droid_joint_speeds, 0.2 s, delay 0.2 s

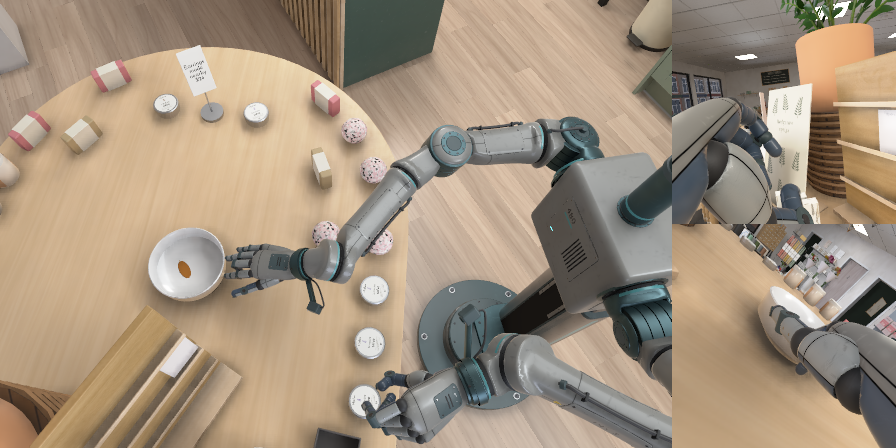R joints 99 7 77 49 -109 -74 96, 790 -49 18, 32 -11 -94, 90 -29 34, 0, tips 65 96 80, 23 117 113, 4 93 116, -15 125 109, -35 108 94. L joints 169 55 33 113 39 57 -83, 621 252 292, 75 -21 -62, -62 -55 -56, 14, tips 18 -24 104, 17 -70 105, 7 -37 86, -9 -32 78, -18 -32 70. Torso joints 844. Camera 680 315 1037, -7 -42 -90, -99 16 0

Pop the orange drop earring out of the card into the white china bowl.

[0.32, 0.63, -0.04, 1.06, 0.02, -0.24, 0.32, 1.00, 0.000, 0.000, 0.000, 0.000, 0.000, 0.000, 0.000, 0.000, 0.000, -0.002, -0.007, 0.006, 0.000, 0.000, 0.000, 0.00, -0.01, 0.01, 0.00, 0.00, 0.00, 0.00, 0.86, 0.000, 0.000, 0.000, 0.000, 0.000, 0.000, 0.000, 0.000, 0.000, 0.000, 0.000, 0.000, 0.000, 0.000, 0.000, -0.001]
